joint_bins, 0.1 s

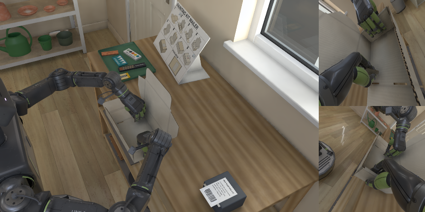R joints 88 38 -79 83 114 -74 -48, 508 -105 838, -1 0 -100, -1 100 0, 20, tips 19 33 126, 22 68 129, 4 69 127, -14 68 122, -28 97 106. L joints 74 37 -63 92 80 -64 -19, 563 92 827, 20 0 -98, -41 91 -8, 0, tips 15 -35 122, 21 -48 125, 5 -46 125, -12 -45 120, -25 -49 108. Torso joints 235. Base. Camera 215 -768 1843, 34 62 -71, 89 -46 2

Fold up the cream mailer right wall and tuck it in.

128 128 128 128 128 127 128 0 130 134 122 127 125 126 128 127 127 128 128 128 128 118 128 128 128 128 128 128 128 128 0 128 128 128 128 128 128 128 128 128 128 128 128 128 128 128 128 128 128 128
